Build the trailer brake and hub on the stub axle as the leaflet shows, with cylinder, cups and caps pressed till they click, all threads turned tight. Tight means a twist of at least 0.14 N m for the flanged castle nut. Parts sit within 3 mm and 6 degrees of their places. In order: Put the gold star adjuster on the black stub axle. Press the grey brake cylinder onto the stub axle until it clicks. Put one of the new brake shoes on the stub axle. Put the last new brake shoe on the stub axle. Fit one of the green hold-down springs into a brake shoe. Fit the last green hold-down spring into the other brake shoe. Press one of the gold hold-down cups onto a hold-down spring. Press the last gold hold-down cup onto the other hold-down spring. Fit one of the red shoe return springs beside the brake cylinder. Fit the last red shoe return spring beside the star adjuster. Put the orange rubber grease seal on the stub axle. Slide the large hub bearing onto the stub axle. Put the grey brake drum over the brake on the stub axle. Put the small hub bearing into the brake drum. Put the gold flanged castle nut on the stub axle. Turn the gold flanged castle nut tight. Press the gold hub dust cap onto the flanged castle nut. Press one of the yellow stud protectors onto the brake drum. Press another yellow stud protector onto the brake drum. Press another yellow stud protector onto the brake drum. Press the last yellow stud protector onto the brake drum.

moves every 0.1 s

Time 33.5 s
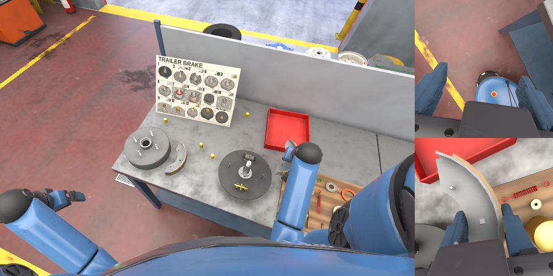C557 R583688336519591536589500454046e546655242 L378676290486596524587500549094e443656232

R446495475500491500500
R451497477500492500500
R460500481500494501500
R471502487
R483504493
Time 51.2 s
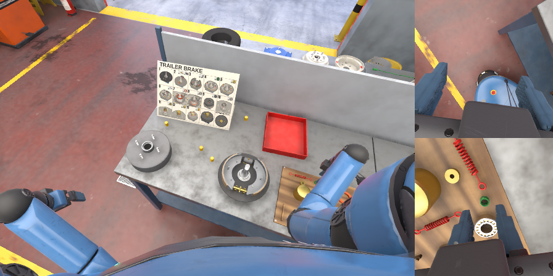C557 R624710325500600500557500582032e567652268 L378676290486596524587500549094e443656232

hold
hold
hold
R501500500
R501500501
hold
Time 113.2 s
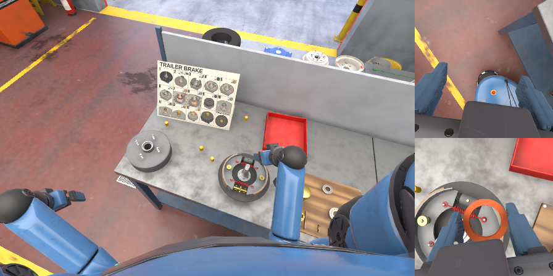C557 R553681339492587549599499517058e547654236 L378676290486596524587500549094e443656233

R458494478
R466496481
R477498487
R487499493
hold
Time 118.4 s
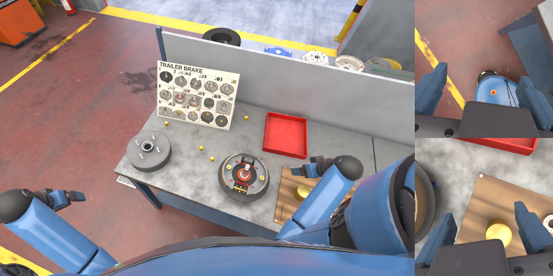C557 R598689325493593537599500517079e547656249 L378676290486596524587500549094e443656232

R544519461495500498500
R542520458495500499500
R541521457495501499500
R539522458495500498500
R536522459495500498500
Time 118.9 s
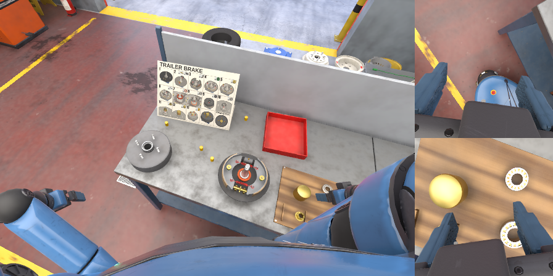C557 R621700302495595529599500517076e551656252 L378676290486596524587500549094e443656233

R533520461496501499500
R528518466497500499500
R523515473498500499500
R515510482
R508506490
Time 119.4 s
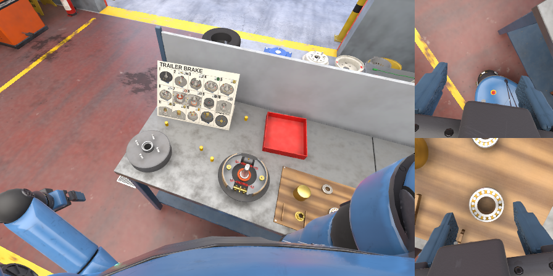C557 R633708288495596526599500517076e558655253 L378676290486596524587500549094e443656233

R503503496
hold
hold
hold
hold
R500507502
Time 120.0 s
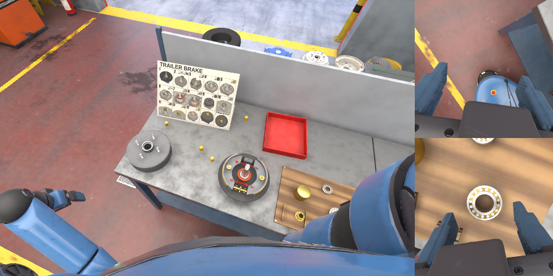C557 R634708287496596526599500517076e559655253 L378676290486596524587500549094e443656233

R500515504
R499521506
R499523507
R499518505
R500510503
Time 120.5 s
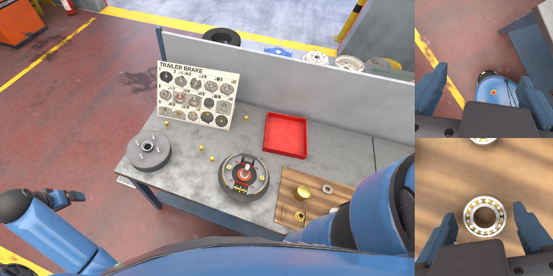C557 R633719290496597526599500517076e559655253 L378676290486596524587500549094e443656232

R500504501
hold
hold
R500499500499500500468
hold
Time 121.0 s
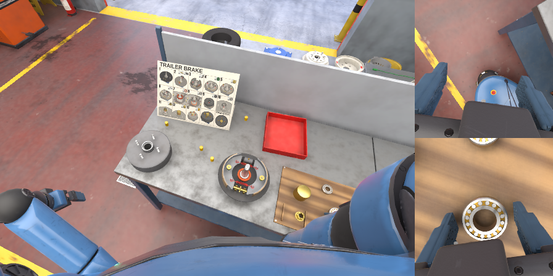C557 R633720290496597525599500517076e559655254 L378676290486596524587500549094e443656233

hold
hold
hold
hold
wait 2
R498495501
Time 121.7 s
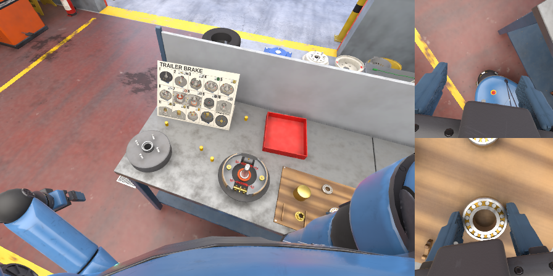C557 R633720291496597525599500517059e559655254 L378676290486596524587500549094e443656233

R495488503
R485480511
R474474520
R465471529
R460471537
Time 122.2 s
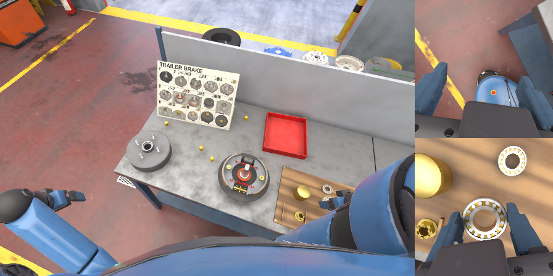C557 R620707301496597525599500517059e552656252 L378676290486596524587500549094e443656233

R459472541
R460473544
R460475545
R459476545
R457477542
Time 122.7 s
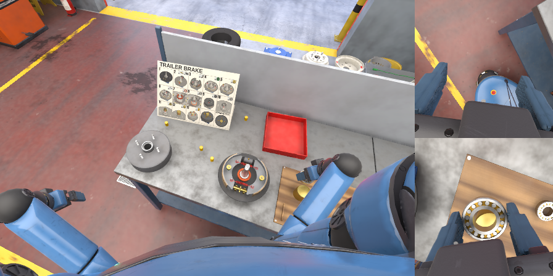C557 R598693325496597524599499517059e549656251 L378676290486596524587500549094e443656232

R453479539
R448480532
R444481524
R441484513
R439486503
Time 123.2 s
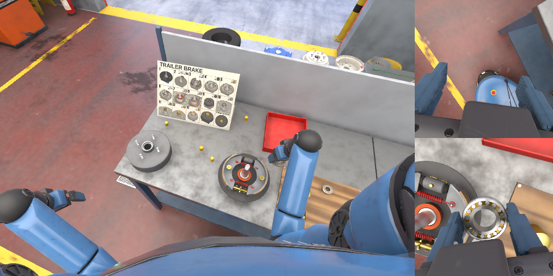C557 R568683338497597525599499516059e550656252 L378676290486596524587500549094e443656232

R441488494
R445491488
R453493486
R462495486
R475497490
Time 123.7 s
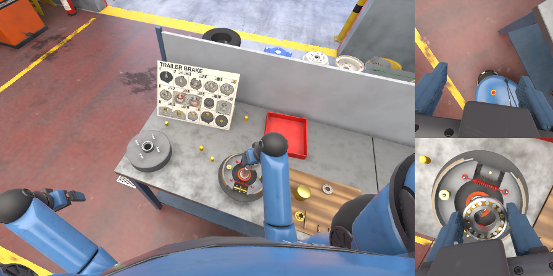C557 R542679332496597525599500517059e550655245 L378676290486596524587500549094e443656233

R486498495
R494499498
hold
hold
hold
R500501500
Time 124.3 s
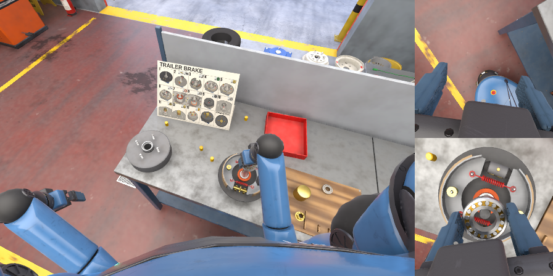C557 R539679331496597525599500517059e550655244 L378676290486596524587500549094e443656232

R500503501
R500509500
R500515500
R500521500
R500525499
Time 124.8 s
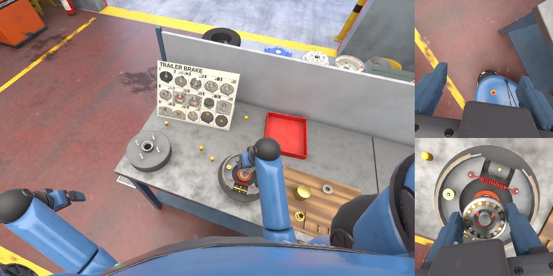C557 R539686331496597525599500517059e550655241 L378676290486596524587500549094e443656232

R500526499
R500525499
R500520499
R500515500
R500515500
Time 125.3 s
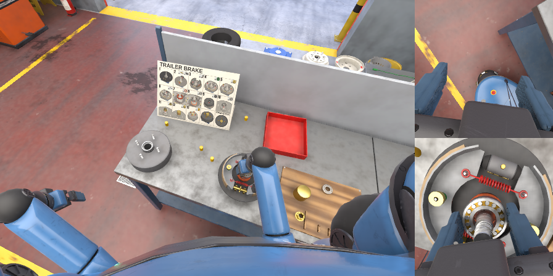C557 R539699331496597525599500517059e551655238 L378676290486596524587500549094e443656232

R500515500
R500511500
R500506500
hold
hold
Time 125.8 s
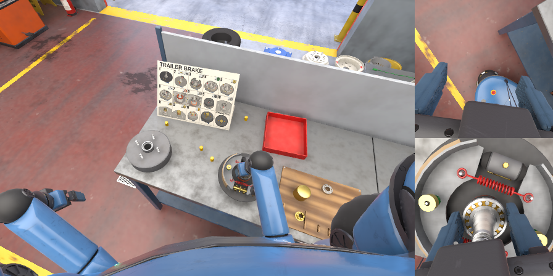C557 R539704331496597525599500517059e551655238 L378676290486596524587500549094e443656233

R500500500500499500514
R500500500500499500510
hold
hold
hold
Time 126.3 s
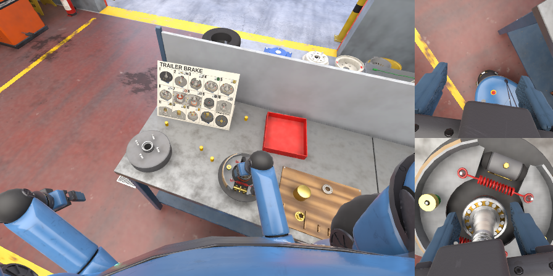C557 R539704331495597525598500518069e551655238 L378676290486596524587500549094e443656233

hold
hold
hold
R500492499 L502500505500502500486
R500483499 L506500514500506500467
R500472500 L511501528501515500500
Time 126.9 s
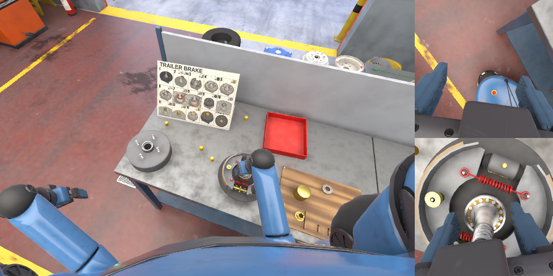C557 R539699331495597525598500518069e551655238 L380676294488596525590500543087e442656233

R500462501500500500503 L516503542501525500460
R500456501 L520504552502533500463
R498455501500500500491 L523505556502538500460
R492459503501500500500 L524507558503540500500
R484466506502499500483 L524510557503540499487
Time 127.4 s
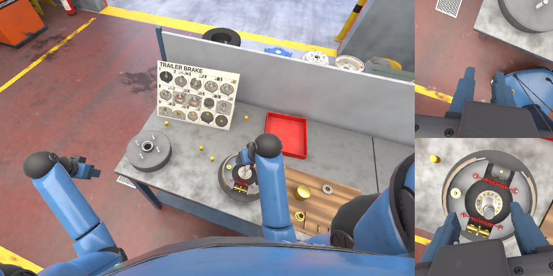C557 R537676332495596527598500518061e550655244 L392679323507595530597500477024e433654245

R472477509502497500500 L524513556502539499500
R462489511502496500491 L524515555502539499500
R457500513501495501500 L523518553503538498500
R454507514500494501492 L522520552502537498500
R454509513501493501500 L520520549502534499500
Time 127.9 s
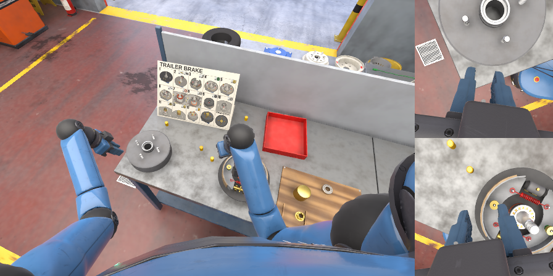C557 R517673338493596528597499525037e547655256 L404688350527594521563499423024e425646268

R455510513503493501492 L518520545502531499500
R455511513503494502500 L516518538501523499500
R454511513502494502495 L513515531501515499500
R453511513503494502500 L508510521501508500500
R453511513503494502500 L504505512
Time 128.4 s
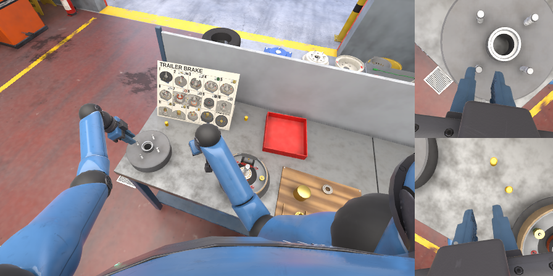C557 R489680346488594532593499537024e540654265 L412697370535593510529499404024e421632289

R453511513503493502500 L501503505
R453511513503493502500
R453511513503494502500
R454511514503494502500
R454511514502494502500
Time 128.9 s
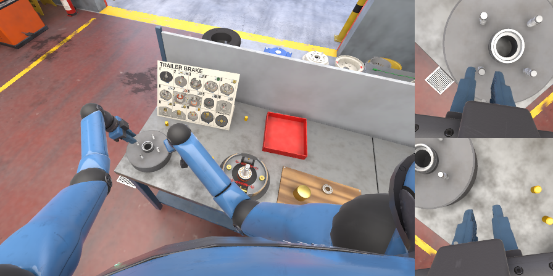C557 R463686354482592535588499548024e528650274 L412698371534593510529500404024e421631291

R454511514502494502500
R457511513502494502500
R460512511502496501500
R470516508501498501500
R480518506501499501500
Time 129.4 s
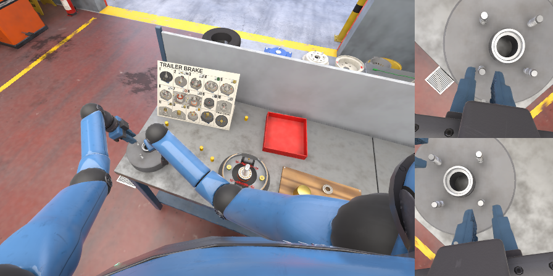C557 R443694359478591536584499554024e515642283 L412698371534593510529500404024e421631291

R491516504
R497512501
R501507500
R501502500
hold
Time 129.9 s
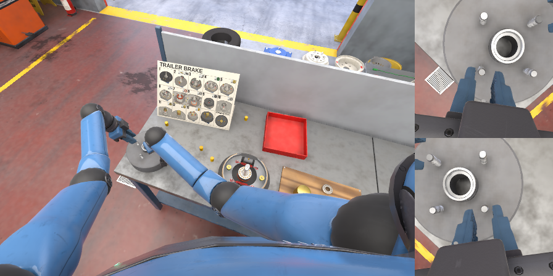C557 R441698360477590536584500554024e513641284 L412698371534593510529500404024e421631291

hold
hold
hold
L499499500
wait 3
R499504501 L501505500
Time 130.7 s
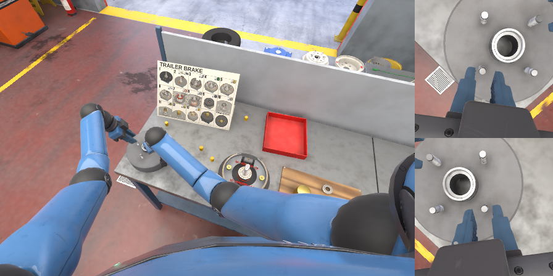C557 R441698360477590536584500554024e513641284 L412698371534593510529500404024e420631291

R499509502 L503510500
R498514504 L504515501
R497516505499500500500 L505518502501501500500
R497515505 L505517502
R497513504 L504513502
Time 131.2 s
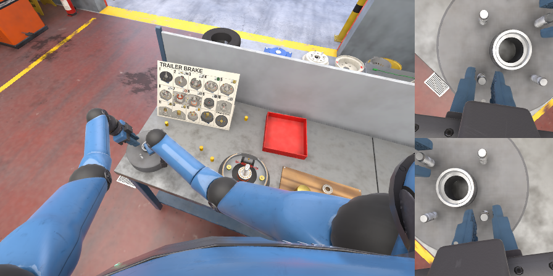C557 R440706362477591535584500554024e510638287 L414706371535593511529500404024e421629293

R498509503 L503509501
R499506502500500500491 L503506500500499500491
R499502502 L502502500
L501500501
R499500502 L503500501
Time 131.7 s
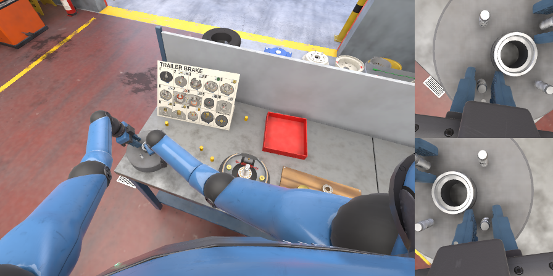C557 R439709364477591535584500554024e508636290 L415709372535593511529500404020e421627295

R498500503 L504500501
L503500501
hold
hold
R499499501501500501485 L502500500500500500485
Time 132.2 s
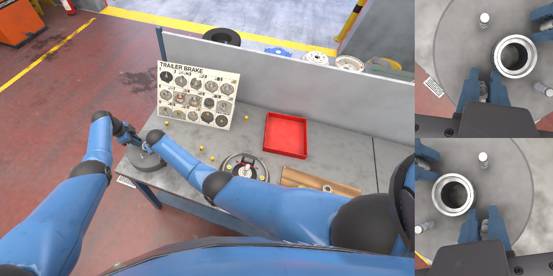C557 R438709364478591535584500554015e508635291 L416709372534593511529500404015e421627295

hold
R499499501500500500500
hold
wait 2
L503500500
R497499502 L505500499
